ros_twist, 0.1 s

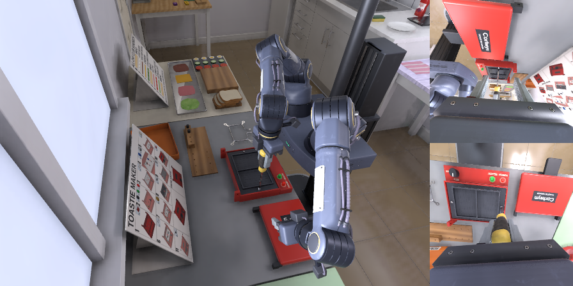R 379 265 1021, -1 0 -100, -19 98 0, 29. L 388 485 1006, 0 -71 -71, 100 1 0, 56. Base. Camera 662 840 1691, -14 -71 -69, -98 20 -1

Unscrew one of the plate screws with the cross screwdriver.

right_twist: {linear: {x: 0.001, y: 0.000, z: 0.005}, angular: {x: 0.00, y: 0.00, z: 0.00}}
right_gripper: {position: 0.000}
left_twist: {linear: {x: 0.000, y: 0.000, z: 0.000}, angular: {x: 0.00, y: 0.00, z: 0.00}}
left_gripper: {position: 0.056}
cmd_vel: {linear: {x: 0.000, y: 0.000}, angular: {z: 0.00}}
